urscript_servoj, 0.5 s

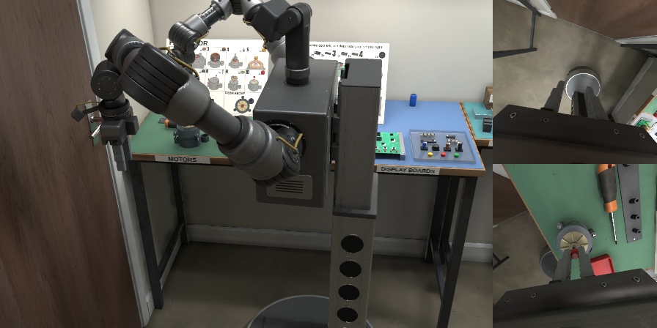R joints -49 140 39 112 -59 21 159, 491 -355 121, 0 0 -100, -9 -100 0, 15. L joints 150 35 -125 117 -73 44 -10, 428 280 302, 0 0 -100, 13 -99 0, 39. Torso joints 655. Base. Camera -132 1324 962, 21 -83 -51, -98 -21 -4
servoj([-0.8485, 2.4460, 0.6830, 1.9464, -1.0344, 0.3632, 2.7695]) # right
rq_move(220) # right
servoj([2.6223, 0.6150, -2.1775, 2.0360, -1.2821, 0.7654, -0.1725]) # left
rq_move(164) # left
set_torso([0.655])
set_base([0.000, 0.000, 0.0000])

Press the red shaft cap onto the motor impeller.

servoj([-0.8512, 2.4465, 0.6809, 1.9426, -1.0327, 0.3620, 2.7657]) # right
rq_move(238) # right
servoj([2.6222, 0.6159, -2.1781, 2.0360, -1.2823, 0.7650, -0.1735]) # left
set_base([0.000, 0.000, 0.0003])
